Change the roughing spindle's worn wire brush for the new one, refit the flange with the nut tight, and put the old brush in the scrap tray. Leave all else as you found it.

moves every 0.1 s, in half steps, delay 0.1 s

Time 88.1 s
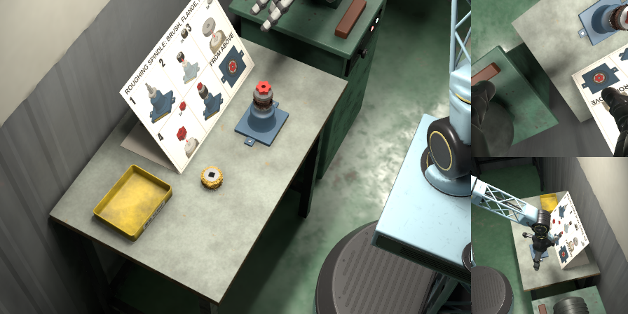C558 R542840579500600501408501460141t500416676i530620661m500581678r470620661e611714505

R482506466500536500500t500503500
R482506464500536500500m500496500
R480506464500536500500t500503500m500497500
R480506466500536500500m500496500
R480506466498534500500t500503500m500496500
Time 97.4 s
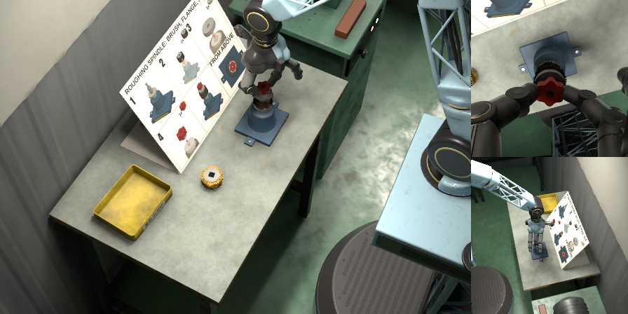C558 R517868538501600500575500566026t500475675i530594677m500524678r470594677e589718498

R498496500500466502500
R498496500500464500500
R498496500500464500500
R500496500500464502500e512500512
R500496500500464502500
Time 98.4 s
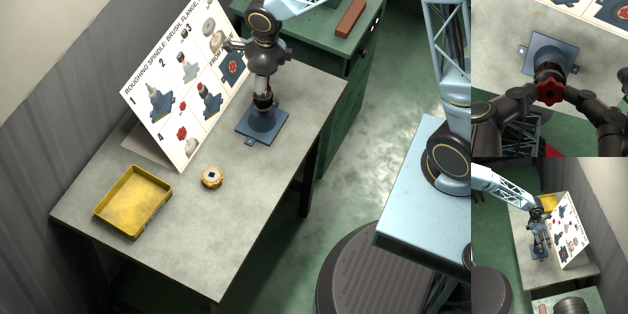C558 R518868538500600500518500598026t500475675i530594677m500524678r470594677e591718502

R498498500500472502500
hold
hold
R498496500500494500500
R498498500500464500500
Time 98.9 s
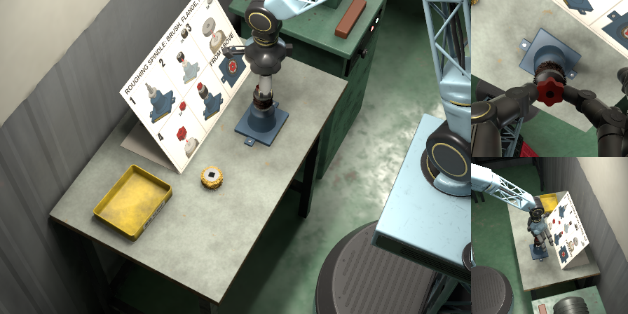C558 R518868538500600500498500600026t500475675i530594677m500524678r470594677e592718503

R498498500500430500500
R498498500498414500500
R498498500498408500500
R498498500500408500500e516504525
R496498499500408500500
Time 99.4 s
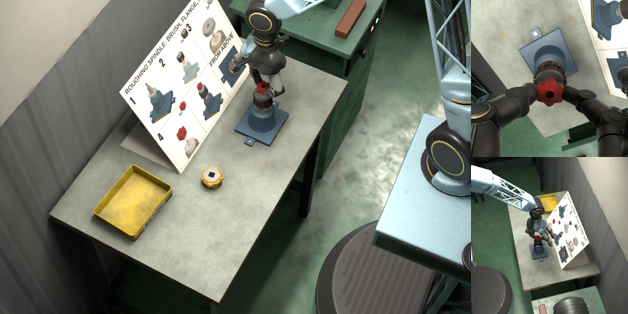C558 R518868539500600500441500581026t500475675i530594677m500524678r470594677e594718506

R496498499498408500500
R496498499498408500500
R498498500500408500500
R498498498500408500500
R498498498498408500500
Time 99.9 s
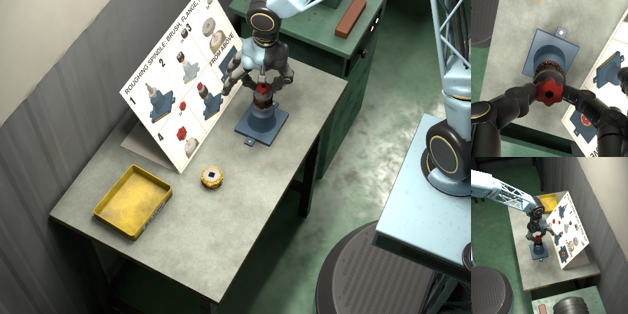C558 R518868539500600501400500508026t500474675i530594677m500523678r470594677e597720513

R498498498498406500500e518510534
R498498498500404500500
R498498498500404500500
R498498498500404500500
R498498500500404500500e520516545
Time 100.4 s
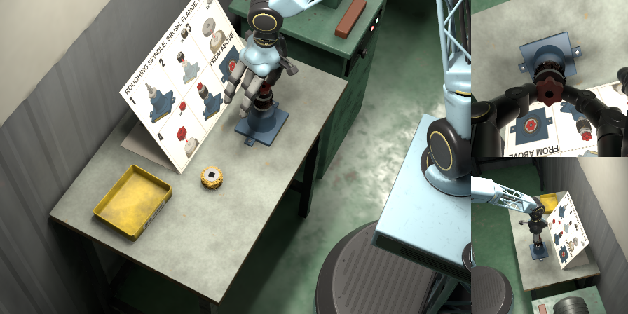C558 R518868539500600500431500428026t500474675i530594677m500523678r470594677e602722521

R498498500500404500500
R498498500500402500500
R498498498500400500500
R498498498500400500500
R498500498500398500500e525532560
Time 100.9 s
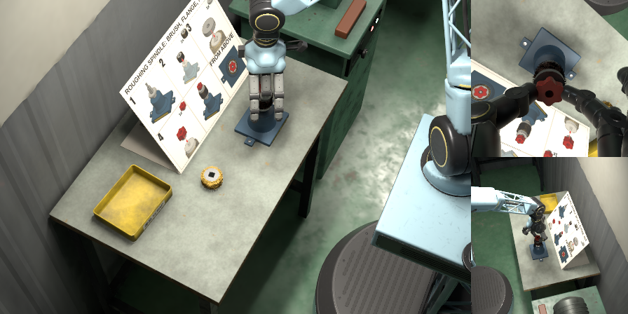C558 R518868539500600500515500401026t500474675i530594677m500523678r470594677e608727533

R500500498500398500500
R500500500500400500500
R500500500500426500500
R500500500500466500500
hold
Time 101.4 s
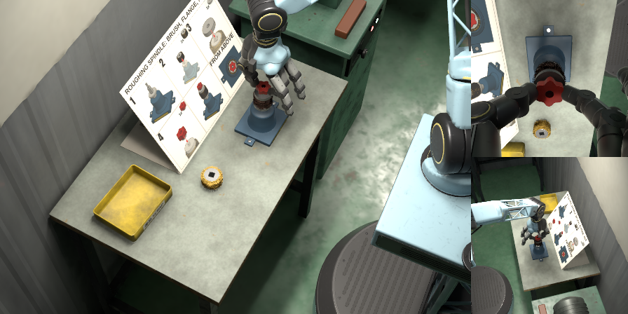C558 R518868539500600500586500449026t500474675i530594677m500524678r470594677e614735547

hold
Rt500518494m500473489
Rt500505499m500492498
Rt500499500m500500501
Rm500501500
Rt500499500
Rm500500499
Rt500497499m500502499
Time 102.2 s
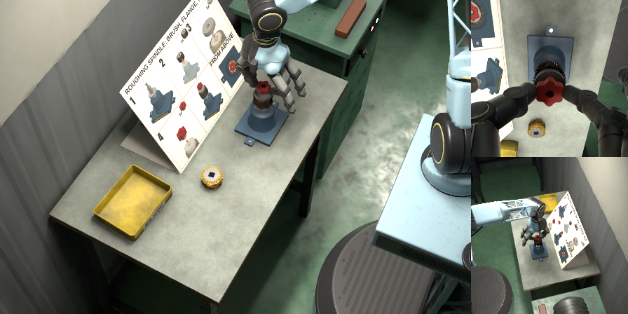C558 R517868539500600500587500451031t500472676i530594677m500526678r470594677e614736548

Rt500492500i500511494m500507500r500511494
Rt500489500i500519489m500511500r500519489
Rt500493500i500523486m500507500r500520488
Ri500518488m500503500r500518488
Rt500499500i500512491r500513491
R500500500500504500500i500507494r500509493
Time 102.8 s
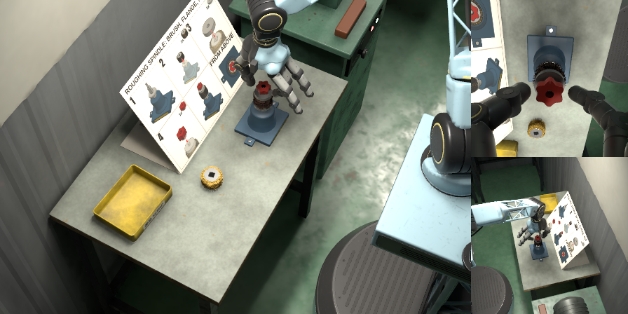C558 R517868539500600500587500451049t500463675i530617663m500535678r470615664e614736548

R498498500500516500500
R498498500500536500500i500503498
R500498500500564500500r500503497
R502498500500588500500
R502498500500596500500
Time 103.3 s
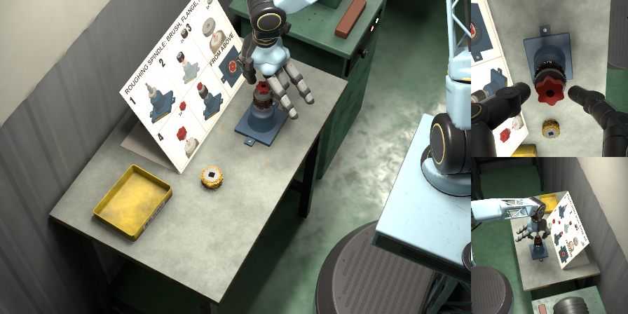C558 R517868539500600500571500429049t500463675i530625657m500535678r470621660e612732543

R502500500500598500500r500505496e480472447
R500500500500598500500
R500498500500598500500r500503497
R500498500500596500500r500500499
R500500500500596500500
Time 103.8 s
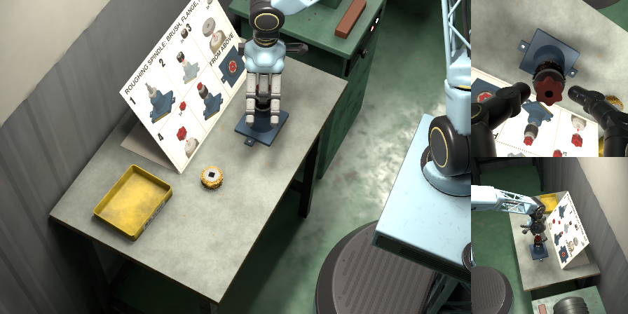C558 R518868539500600500485500401049t500463675i530625657m500535678r470625657e606725528

R500500500500596500500e480486464
R500498500500596500500r500501500
R502498500500594498500r500500501
R500500500500592498500r500500501
R498500500500592500500
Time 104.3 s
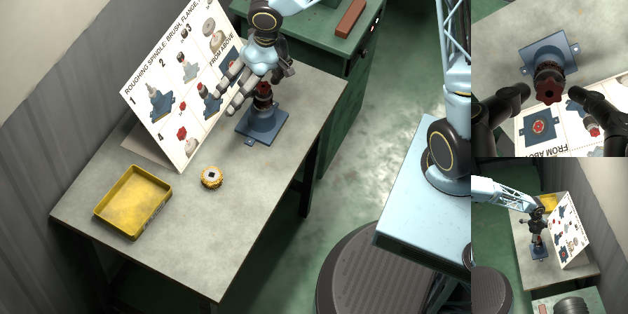C558 R518868539500600500413500451049t500463675i530625657m500535678r470626656e600721518

R500500500500592500500
R502500498500590500500r500501499e490496478
R500500500502590500500
R500498500502590500500
R500498498500588500500
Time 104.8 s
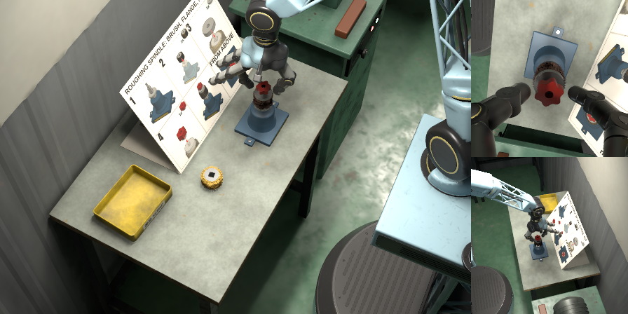C558 R518868539500600500407500536049t500463675i530625657m500535678r470623658e596719510

R500500498500588500500
R500500500500590500500
R500498500500590500500
R500498500500588500500
R500500500500588500500e494498489
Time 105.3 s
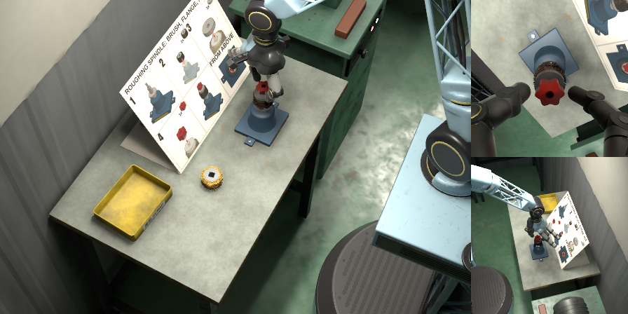C558 R517868538500600500465500594049t500463675i530625657m500535678r470623658e593718504

R500502500500590500500
R500502500500590500500
R500500500500588500500
R500500500500588500500
R500500500500590500500
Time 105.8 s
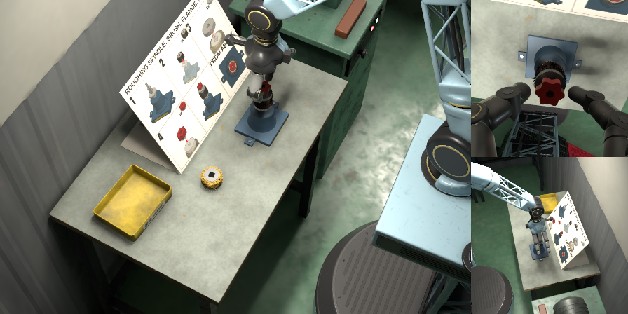C558 R517868538500600499548501588049t500463675i530625657m500535678r470623658e591718500

R498500500500590498500
R498498500500590498500
R500500500502590500500
R500500500502588500500e494500489
R500500500500574500500
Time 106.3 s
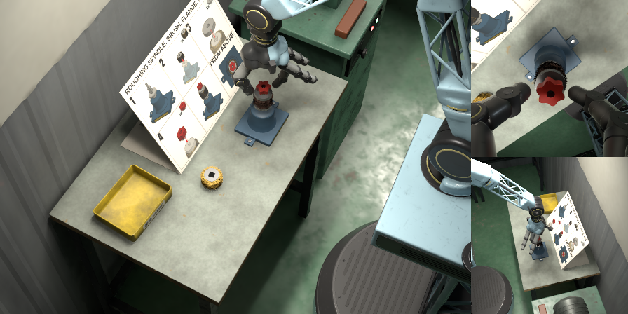C558 R517868539500600500598500521049t500463675i530625657m500535678r470623658e588718495

R500500502500550500500
R500500500500534500500
R500500498500528500500
R500500500500526500500
R500500500500526500500
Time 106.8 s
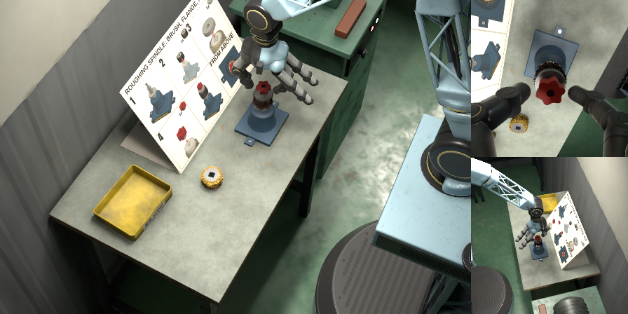C558 R517868539500600500596500473049t500463675i530625657m500535678r470623658e586718493

R500500500500526500500
R502500500500526500500e489502484
R500500500500518500500
hold
hold
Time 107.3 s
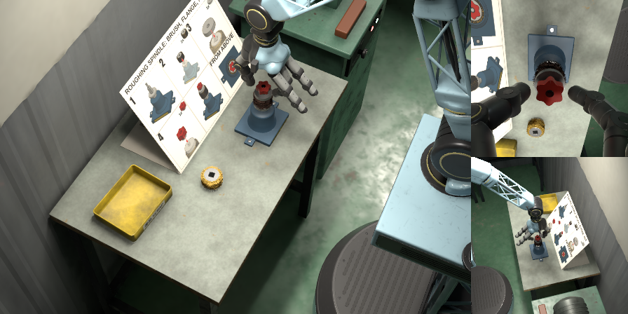C558 R517868538500600500588500452049t500463675i530625657m500535678r470623658e585718491

hold
Rt500503500m500496500
Rt500504500
Rm500496500
Rt500504500m500496500
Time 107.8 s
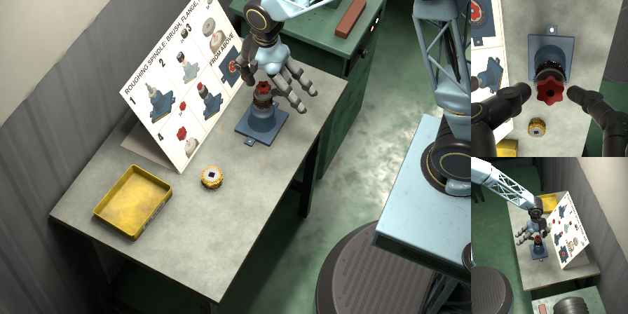C558 R517868539500600500588500452045t500465675i530625657m500532678r470623658e585718491

Rt500504500m500496500
Rm500496500
Rt500504500m500496500
Rm500496500
Rt500504500m500500501
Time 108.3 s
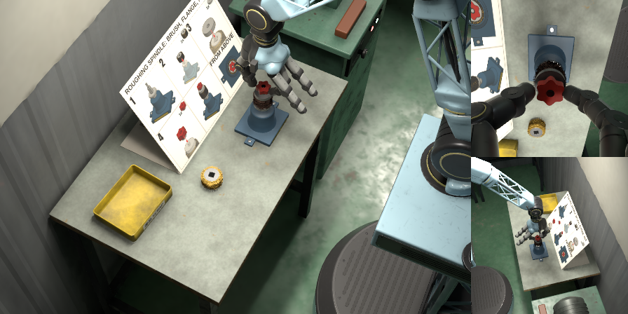C558 R517868539500600500588500452034t500470675i530625657m500527678r470623658e585718491

Rm500501500
Rt500503501
Rt500501500m500494499r500501499
Rt500510496i500497503m500479493r500498501
Rt500520492i500493506m500466486r500495504
Rt500524490i500492507m500462482r500492506
R500498500i500492506m500464483r500494505
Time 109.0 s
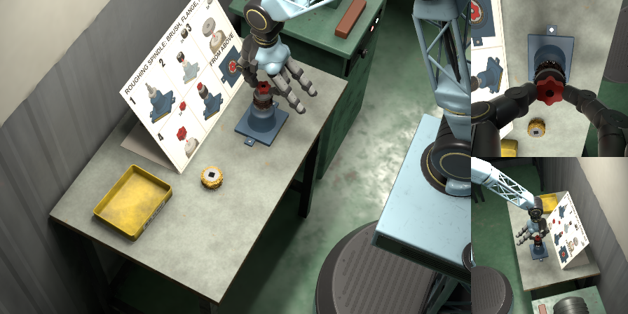C558 R517868539500600500588500452027t500474675i530622659m500524678r470618663e585718491

Rt500524490i500492506m500463482r500496503
Ri500492506r500498501
Ri500492505r500499501
hold
hold
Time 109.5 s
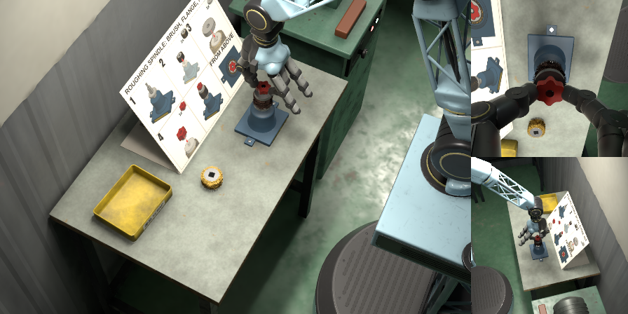C558 R517868539500600500588500452026t500475675i530610669m500524678r470606671e585718491

R500498500500488500500i500494503r500502499
R500496500500472500500i500493504
R500496500500448500500
R500496500500424500500i500494503
R500496500500414500500
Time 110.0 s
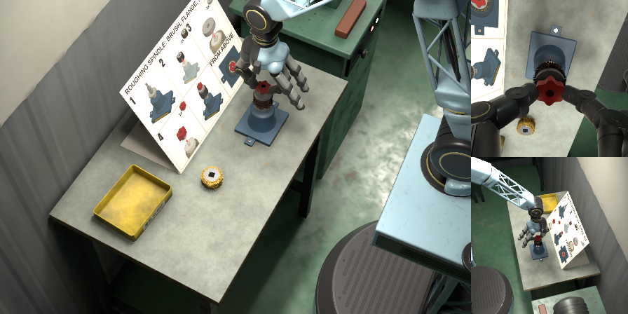C558 R517868539500600500596500472026t500475675i530600674m500524678r470608671e585718492

R500496500500412500500
R500496500500412502500i500498501
R500496502500412502500
R500496502500412500500
R498496502500412500500
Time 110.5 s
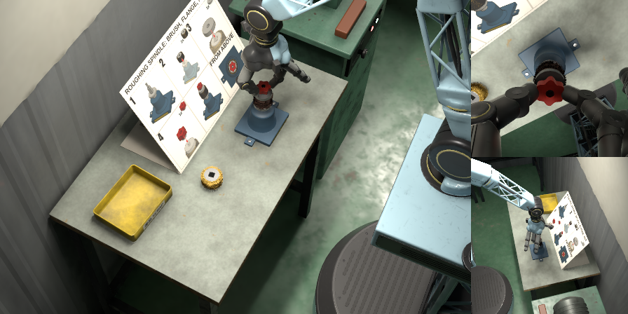C558 R518868538500600500586500552026t500475675i530596676m500524678r470608670e588718495

R498496502500412502500
R498496502500412502500
R498496502500412500500
R498496502500412500500
R498496500500412502500e514500521
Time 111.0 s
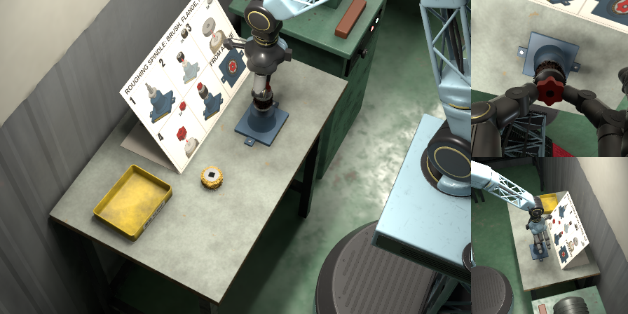C558 R518868538501600500519500598026t500475675i530595676m500524678r470608670e590718499

R498496500500412502500
R496496499500414500500
R496496499500412500500
R498496500498412500500
R498498500498412500500
